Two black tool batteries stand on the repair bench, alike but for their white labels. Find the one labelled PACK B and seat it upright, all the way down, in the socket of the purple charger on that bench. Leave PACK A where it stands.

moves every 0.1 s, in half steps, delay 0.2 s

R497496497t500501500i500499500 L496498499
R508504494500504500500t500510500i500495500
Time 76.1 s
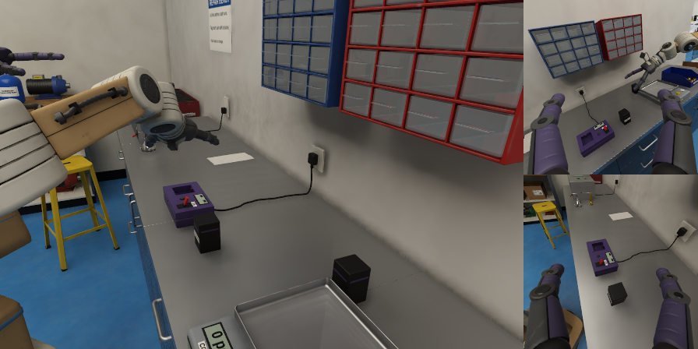C522 R455558435496550587600498507126t500426646i500574647e438527321 L368519463599507493492516402126t500575646i500426647e270545501

R526514485499510502500t500505500
R549524477495516503500t500504500i500496500
R566532470493524505500t500502500i500496500
R578540465490530505500i500496500
R583542463490536505500t500502500
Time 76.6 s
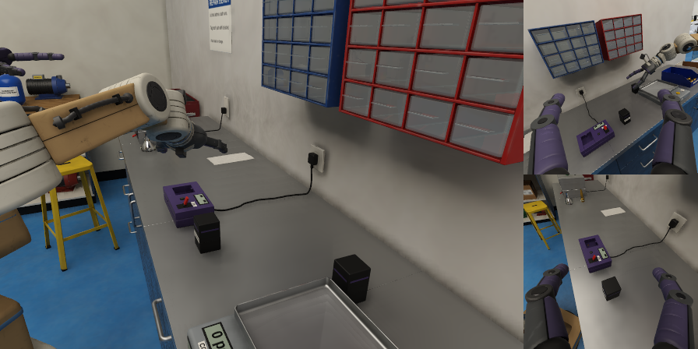C522 R463562432502552586600500498119t500432646i500568647e437528321 L368519463599507493492516402126t500575646i500426647e270545501

R584542462489538506500t500507502i500487503
R581540462489538506500t500501500i500499500
R578538465489538506500t500510502i500482502
R577536466489540506500t500498499i500503499
R577536466489540506500t500496498i500506498
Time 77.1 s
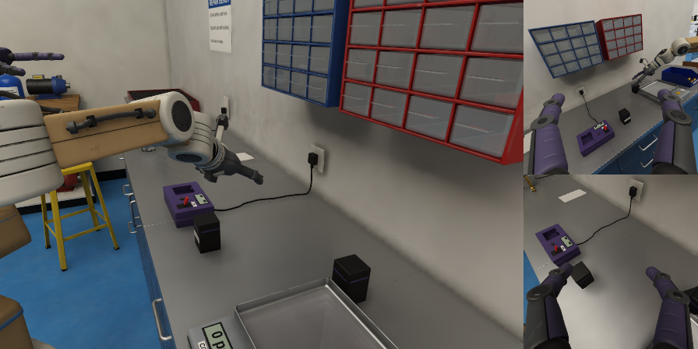C522 R487574423525560576594504466105t500438647i500559648e438526322 L368519463599507493492516402126t500575646i500426647e270545501

R576536468489538506500t500494498
R576536468490538505500e533508526
R577538466490540505500e538512533
R579540468489540506500e541512538
R579540468489538506500e544516544
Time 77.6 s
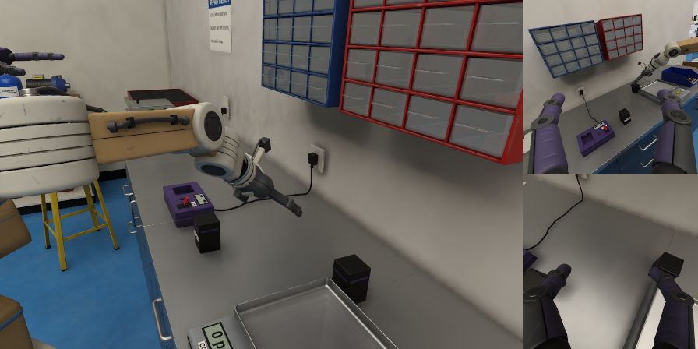C522 R509585414544568558577505436111t500436646i500563647e444526328 L368519463599507493492516402126t500575646i500426647e270545501

R581542467489538506500
R583544466490538505500
R580544466490534505500
R573544471492530503500
R557538478493522502500
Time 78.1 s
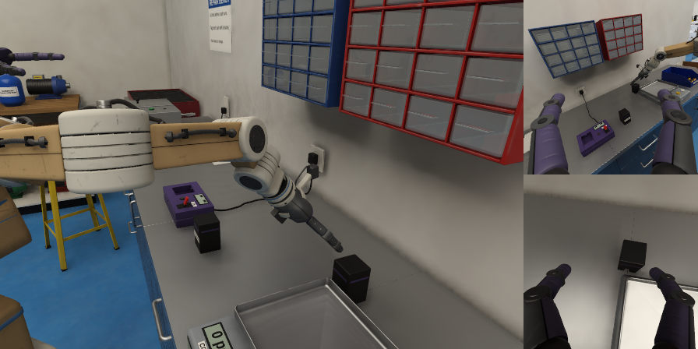C522 R532598404555576534550503414111t500436646i500563647e455530339 L368519463599507493492516402126t500575646i500426647e270545501

R541530483497514500500
R523516488498506499500
hold
hold
R496496499
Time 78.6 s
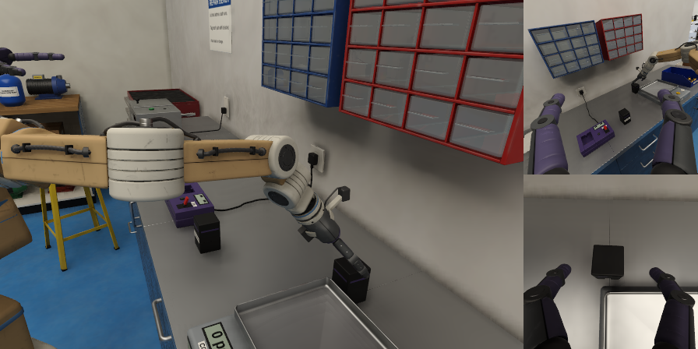C522 R544607399557579524538500408111t500436646i500563647e462538349 L368519463599507493492516402126t500575646i500426647e270545501

hold
R499500502t500508500i500493500
R505508504t500513500i500488500
R511520509i500488500
R514530512t500507500i500488500
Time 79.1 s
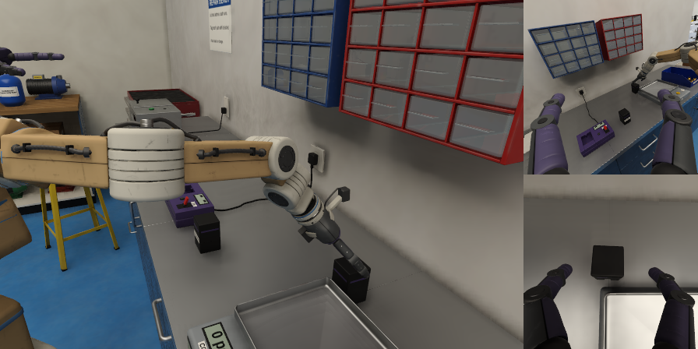C522 R545607399557579523538500408104t500440646i500560647e462538349 L368519463599507493492516402126t500575646i500426647e270545501

R515534510500500500500t500504500i500488500
R513534509t500504500i500488500
R509530505t500506500i500488500
R505522504t500508500i500488500
R502514501t500508500i500489500
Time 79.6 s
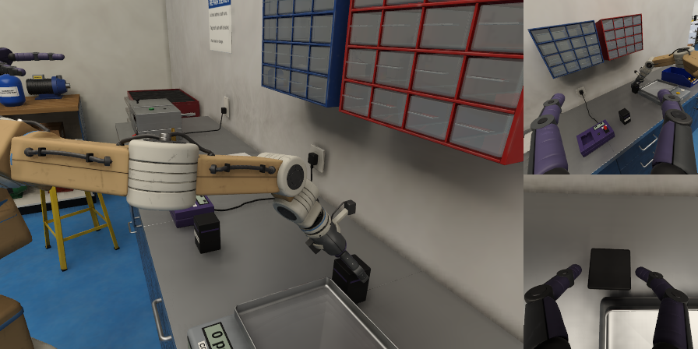C522 R549617402557579524538500408074t500451646i500541647e465544355 L368519463599507493492516402126t500575646i500426647e270545501

R500506500t500508500i500495500
Rt500511500i500501500
Rt500501500i500498500
R496496499t500512498i500477494
Rt500524493i500458483
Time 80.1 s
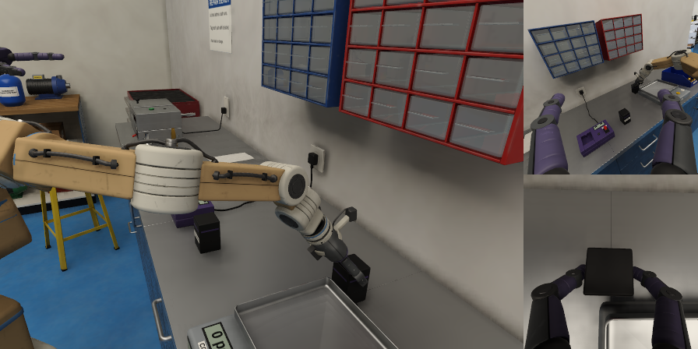C522 R550620403557579524538500408055t500463646i500534647e466546357 L368519463599507493492516402126t500575646i500426647e270545501

R496494499t500533489i500451476
R496484499i500453477
R496472499t500534488i500451476
R497458497
R496450499
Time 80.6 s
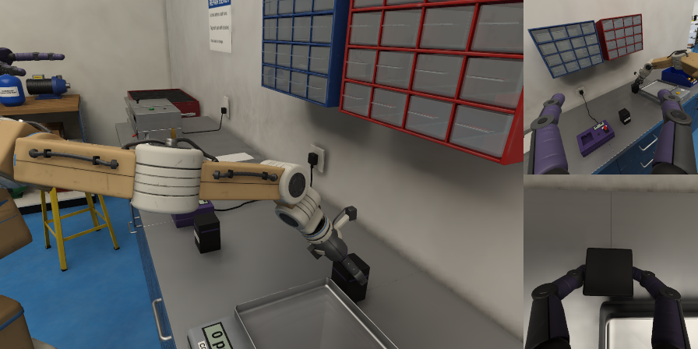C522 R550619403557579523538500408051t500463646i500531646e466546357 L368519463599507493492516402126t500575646i500426647e270545501

R496448499
R496460499
R497476497
hold
R496494499
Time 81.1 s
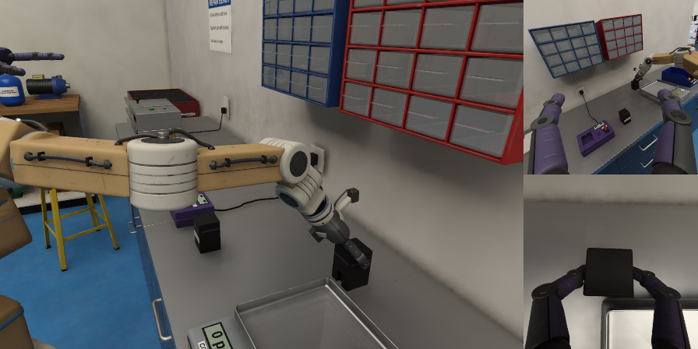C522 R550609403557579524538500408051t500464646i500531646e465543356 L368519463599507493492516402126t500575646i500426647e270545501

hold
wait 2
R494492498
R493490496
R493490496
hold
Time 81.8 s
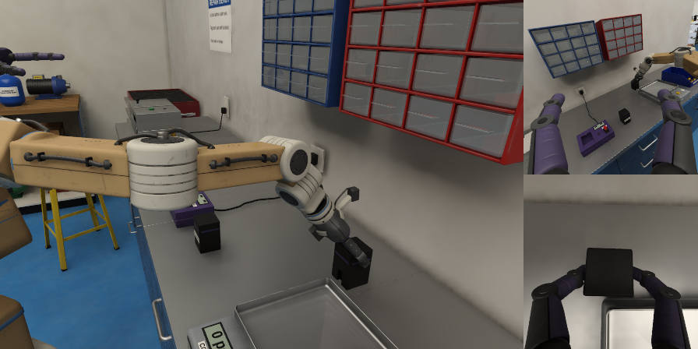C522 R550609403557579524538500408051t500464646i500531646e465543355 L368519463599507493492516402126t500575646i500426647e270545501

hold
R494490500
R489472504500498500500
R483450507500494500500
R473430516500488500500
R462418528500484500500
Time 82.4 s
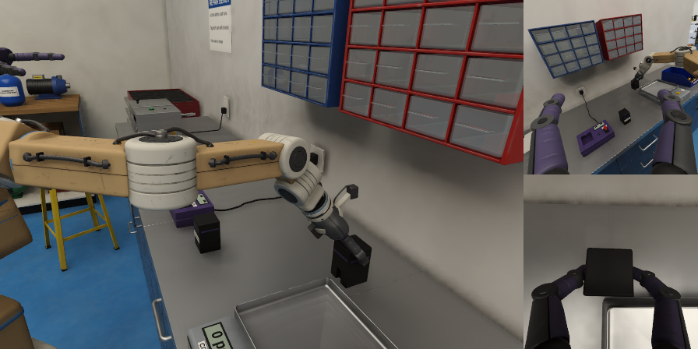C522 R549606403557579524539500408051t500464646i500531646e465542355 L368519463599507493492516402126t500575646i500426647e270545501

R449414540500482500500
R438424550500480500500
R427438559502478501500
R424458563502478501500
R418478569500476500500
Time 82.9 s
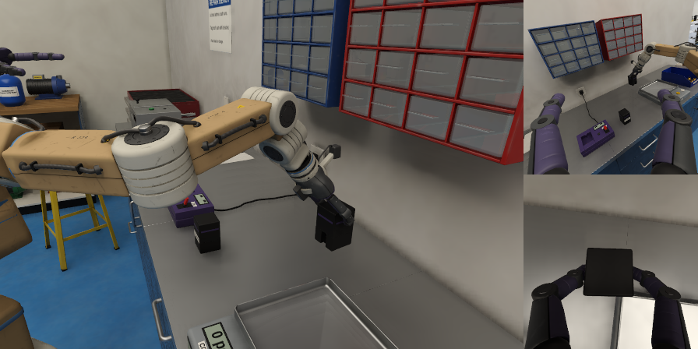C522 R538587412553579531552499414051t500464646i500531646e464539353 L368519463599507493492516402126t500575646i500426647e270545501

R416498572499476502500
R417522568500476503500
R425542562502478501500
R430562556502478501500
R442572545502480501500
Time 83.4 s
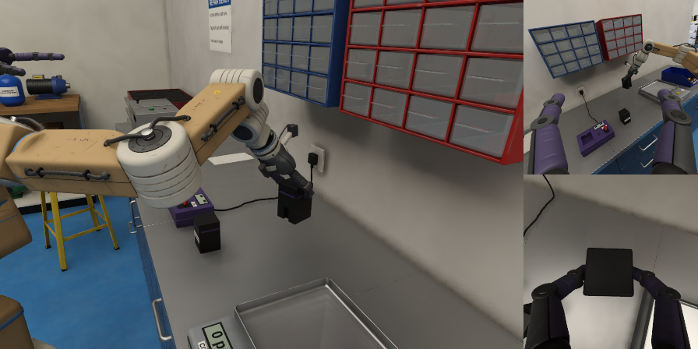C522 R518585430545579541568499426051t500464646i500531646e465540355 L368519463599507493492516402126t500575646i500426647e270545501

R454578534502482501500
R466576524500484500500
R477562514500488500500
R483544507
R490522502
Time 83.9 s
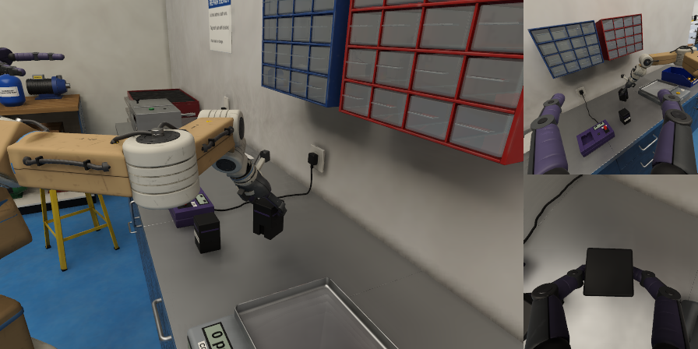C522 R505604442538579548579499439051t500464646i500531646e465542356 L368519463599507493492516402126t500575646i500426647e270545501

R494504500502498501500
hold
R497494497500500500500
hold
hold
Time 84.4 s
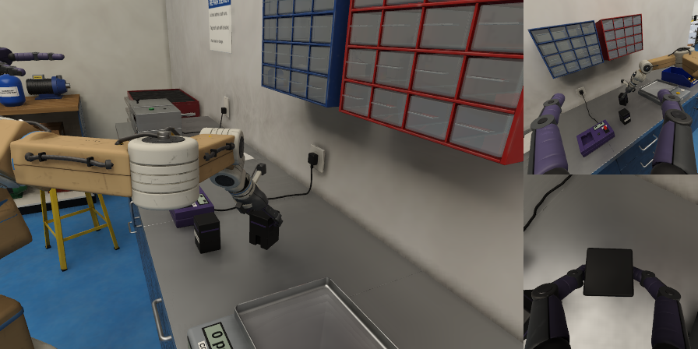C522 R503611443536579550581500442051t500464646i500531646e465543356 L368519463599507493492516402126t500575646i500426647e270545501

R497508497
R497522497
R495530496
R495530496500502500500
R497522497
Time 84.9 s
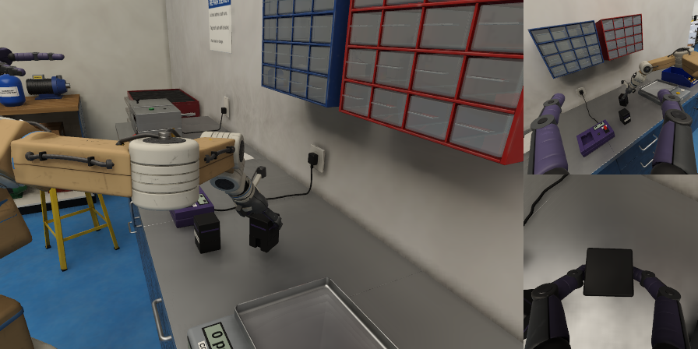C522 R503614443536579549581500441051t500464646i500531646e465544357 L368519463599507493492516402126t500575646i500426647e270545501

R497510497
R496502499
R496498499
hold
hold
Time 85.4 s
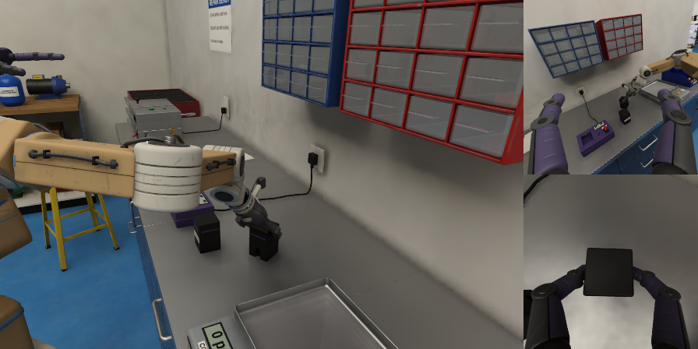C522 R503620443536579549580500441051t500464646i500531646e466546358 L368519463599507493492516402126t500575646i500426647e270545501

Rt500518496i500473492
R497492497t500501500i500499500
R497490497t500498500i500502500
R496484499t500496500i500504500
R495470496t500490500i500512500
R492456493t500478500i500526499
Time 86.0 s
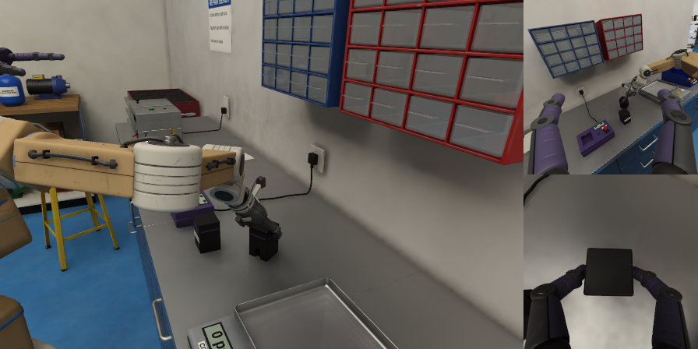C522 R503619443536579549581500441056t500461646i500534647e466545357 L368519463599507493492516402126t500575646i500426647e270545501

R488440487t500479500i500529499
R485434481499502502500t500484500i500520500e498488485
R486452488499514502500i500508500
R490480502499526502500
R493492508499534502500
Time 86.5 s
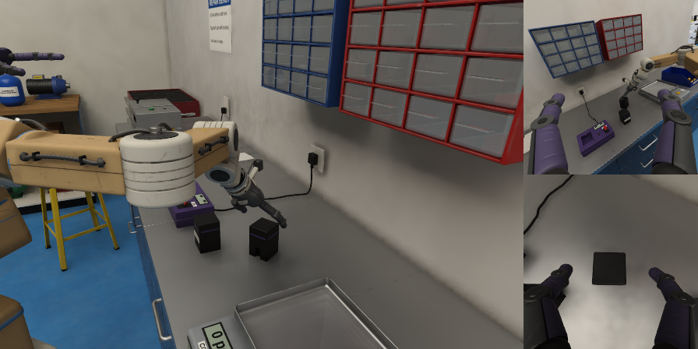C522 R501606440537579548579500439111t500436646i500564647e464541354 L368519463599507493492516402126t500575646i500426647e270545501

R495494509499536502500
R492496509499538502500
R491496508499538502500e515530568
R492496506499532502500e510502559 Le502502501
R495496506499524502500e506478545 Le501500498
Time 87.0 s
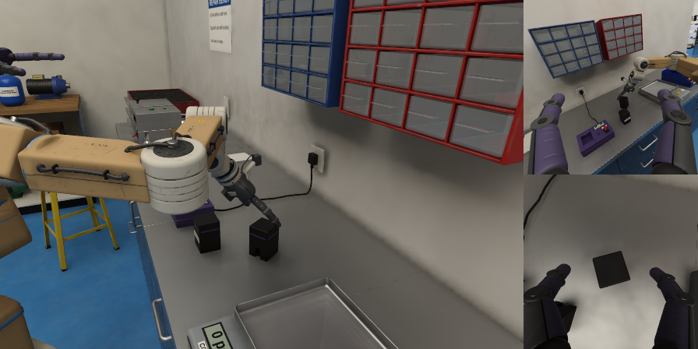C522 R500605442548581534556502417112t500435646i500564647e467548364 L368519463599507493492516402126t500575646i500426647e270545501

R496496505499520502500e504466541 Le502502501
R496496502499520502500e503462540 L497498497e503504503
R495494503499526502500e498452551
R495494506499534502500e495444567
R495494506499538502500e490446576
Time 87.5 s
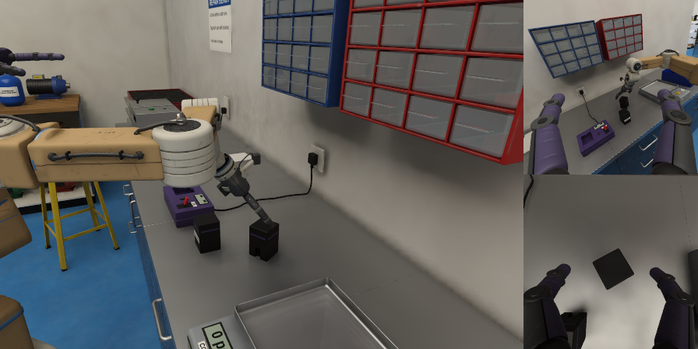C522 R499605443553582523537502407112t500435646i500564647e469543375 L368519463599507493492516402126t500575646i500426647e270545501

R496496505499538502500e484452576
R496496505499538502500e481462574
R495496506499538502500
R495498506499540502500
R493498508500538503500
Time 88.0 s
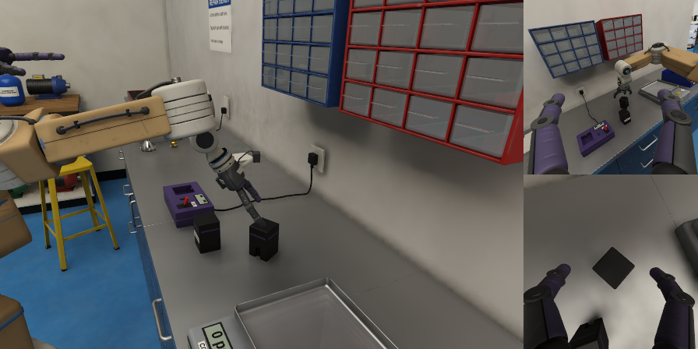C522 R499605445556583503503502400112t500435646i500564647e466530392 L368519463599507493492516402126t500575646i500426647e270545501

R493496508500538503500
R495498506499538502500
R495500506499536502500
R495500506500536503500
R496500505500534503500
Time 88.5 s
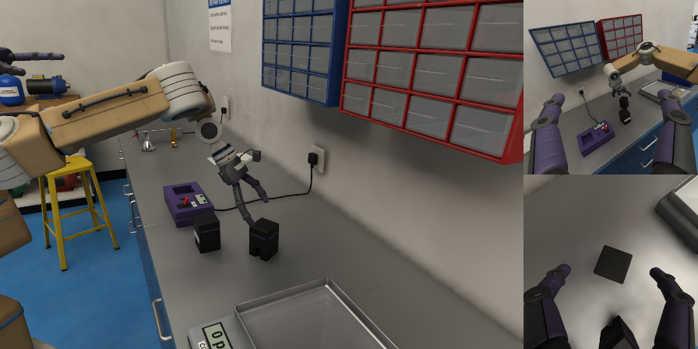C522 R498606446552584483468501405112t500435646i500564647e459526410 L368519463599507493492516402126t500575646i500426647e270545501

R496500505499530502500
R495500503500524500500
R495500503500516500500
R496500499500508500500
hold
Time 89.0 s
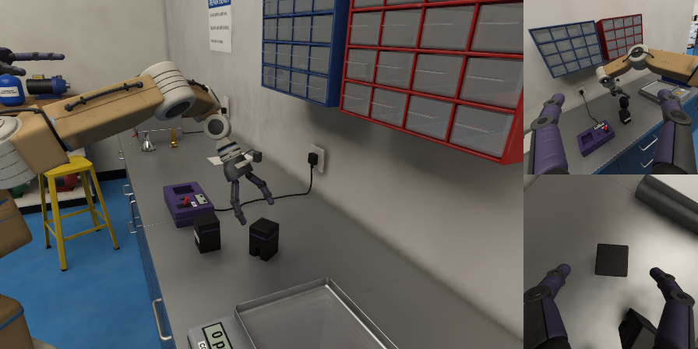C522 R498607448544585470443500418112t500435646i500564647e451527423 L368519463599507493492516402126t500575646i500426647e270545501

R497496497
hold
hold
R502508491t500508500i500494500
R508520485t500514500i500488500
R512530484i500488500
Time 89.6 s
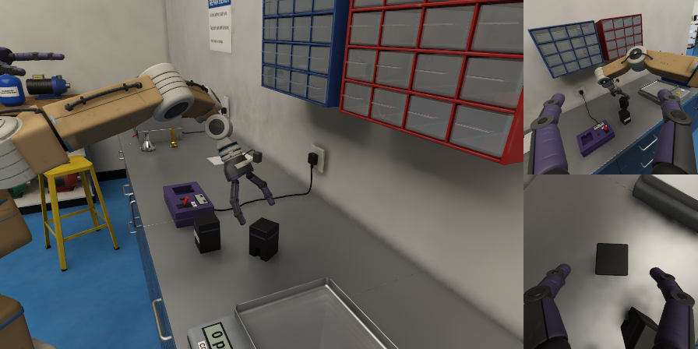C522 R498607448543585469441500419112t500435646i500564647e450528425 L368519463599507493492516402126t500575646i500426647e270545501

R512534484i500488500
R509534487t500503500i500488500
R508530488t500503500i500488500
R504522493t500505500i500488500
R501516493t500508500i500488500
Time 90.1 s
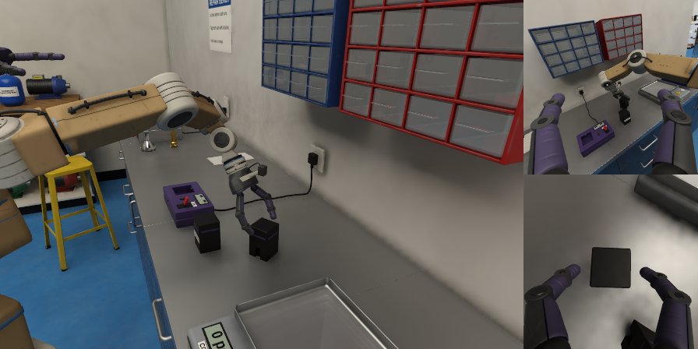C522 R501616445543585468441499419082t500449646i500548647e452533423 L368519463599507493492516402126t500575646i500426647e270545501

R498506496t500509500i500489500
R497500497t500508500i500495500
Rt500511500i500501500
Rt500504500i500499500
Rt500511498i500479495
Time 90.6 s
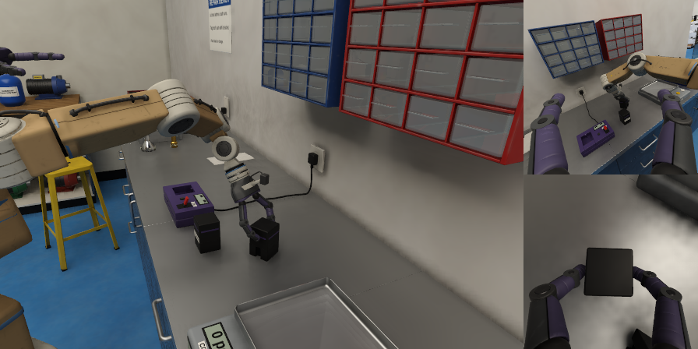C522 R502620444543585469441500419057t500460646i500533647e453536423 L368519463599507493492516402126t500575646i500426647e270545501

R495494496t500522494i500460485
R497486497t500532489i500450475
R497474497i500453476
R497460497t500535488i500451476
R496450499
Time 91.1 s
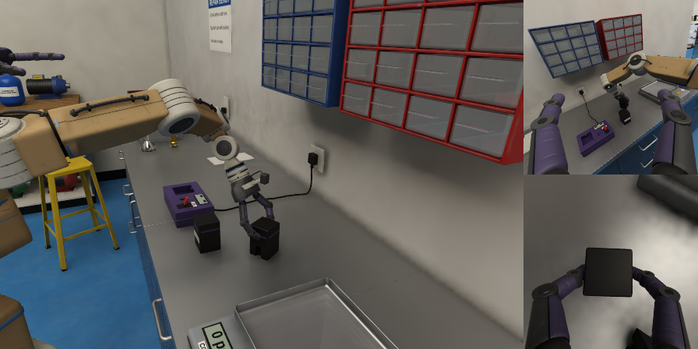C522 R503619444543585469442500419051t500463646i500531646e453536423 L368519463599507493492516402126t500575646i500426647e270545501

R494452498
R494458498e490478505
R495474496e492488506
Re493498508
hold
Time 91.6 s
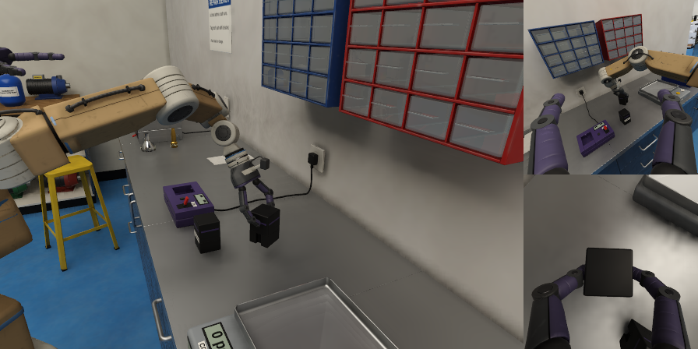C522 R502609444543585469442500419051t500463646i500531646e453529421 L368519463599507493492516402126t500575646i500426647e270545501

hold
R490482505500492500500
R481470513500482500500
R473462519501474498500
R468460525500470500500
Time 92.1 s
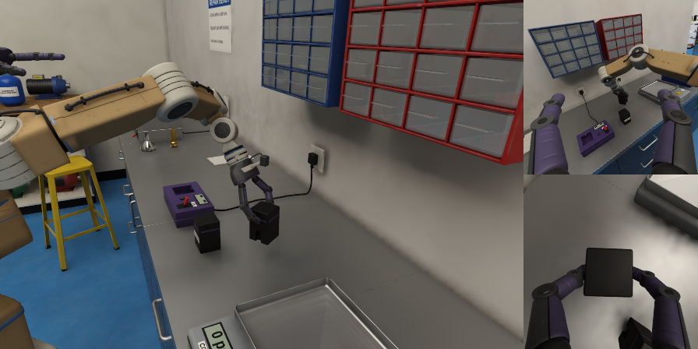C522 R502607445544585471445500416051t500463646i500531646e452528421 L368519463599507493492516402126t500575646i500426647e270545501

R464462529500466500500
R462466531500464500500
R462470531500462500500
R463474534500462500500
R464478532500462500500
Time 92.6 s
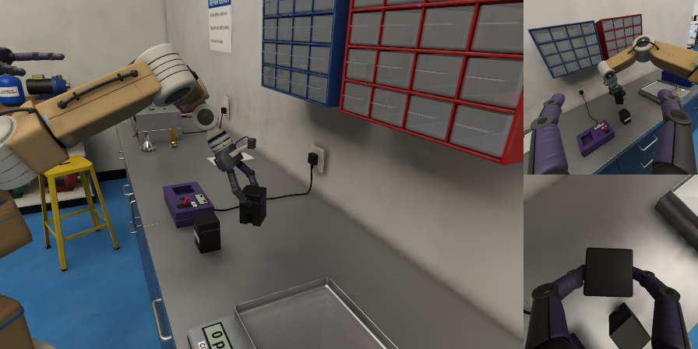C522 R494599453551585485473500404051t500463646i500531646e452519416 L368519463599507493492516402126t500575646i500426647e270545501

R464480529500462500500
R462480531502462501500
R465482531500464500500e495484493
R465484531500462500500e495486493
R465486528499462502500e499492492
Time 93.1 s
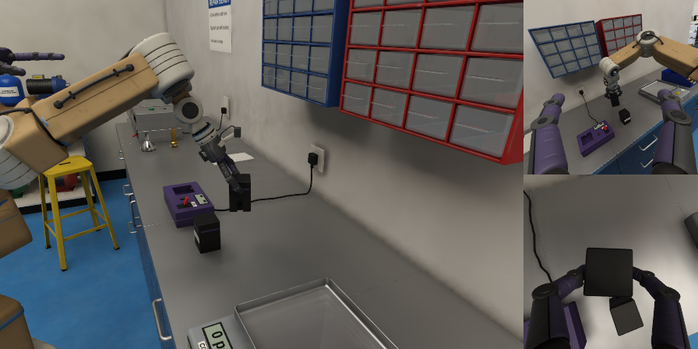C522 R485594463553585505508500400051t500463646i500531646e453514412 L368519463599507493491516402126t500575646i500426647e270545501

R467486529500462500500e504496490
R467488529502462501500e504496490
R467490529502462501500e506502490
R467490529500462500500e512514492
R468490528500462500500
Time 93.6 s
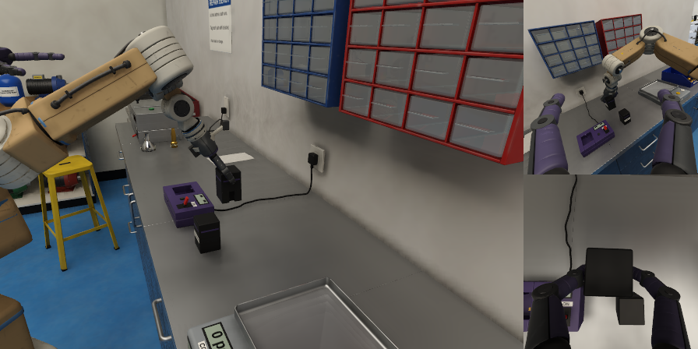C522 R476592472548585522543500409051t500463646i500531646e453512409 L368519463599507493492516402126t500575646i500426647e270545501

R468492528500462500500e512516492
R467492529500462500500e514520493
R469494529502464501500
R468494531502462501500e512522495
R468494531500462500500e510520498
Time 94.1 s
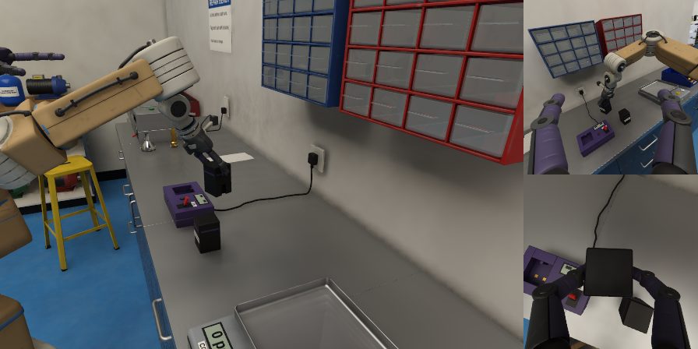C522 R468591480538585537571499430051t500463646i500531646e456515406 L368519463599507493492516402126t500575646i500426647e270545501

R468496531500462500500
R468496531503462500500
R465498531502460501500
R465498531502462501500
R467498532500462500500
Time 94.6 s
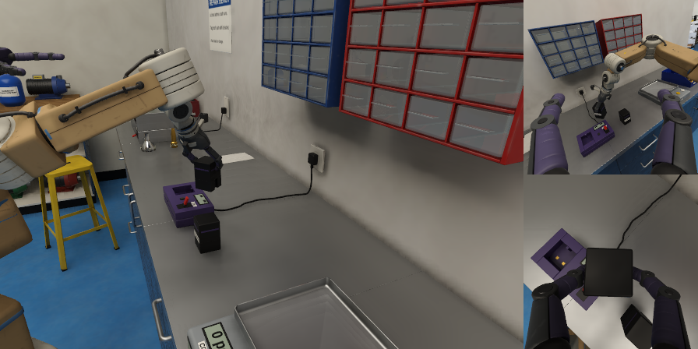C522 R460592489522585548591500459051t500463646i500531646e458519405 L368519463599507493492516402126t500575646i500426647e270545501

R467500532500462500500
R465502534503462500500
R465502534503462500500
R465504534500462500500
R463508537500462500500
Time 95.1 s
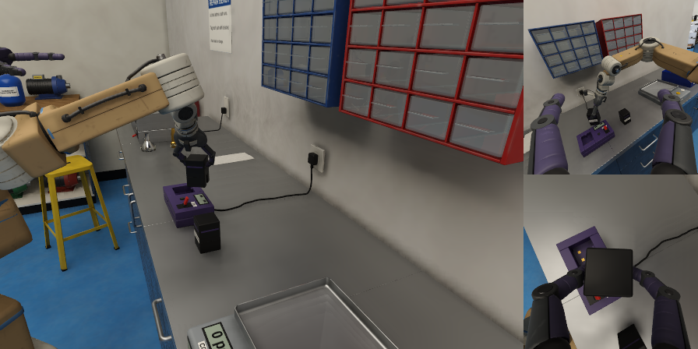C522 R451594499504585553600500493051t500464646i500531646e458522408 L368519463599507493492516402126t500575646i500426647e270545501

R463512537502464501500
R463514537502462501500e475506544
R464516535501464498500
R468518531501470498500
R473520525500480500500
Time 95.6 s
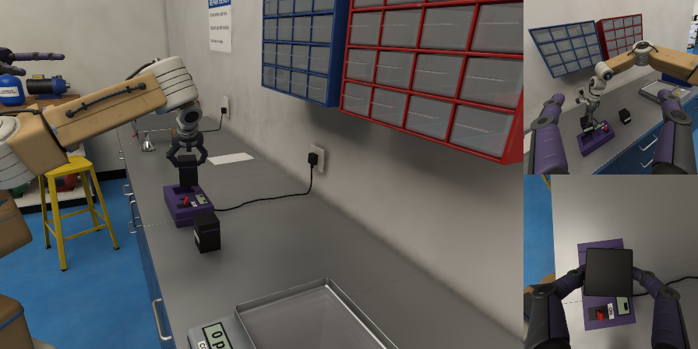C522 R441598509485585551596500529051t500464646i500531646e454524417 L368519463599507493492516402126t500575646i500426647e270545501

R480516517500488500500
R488508508
hold
hold
hold
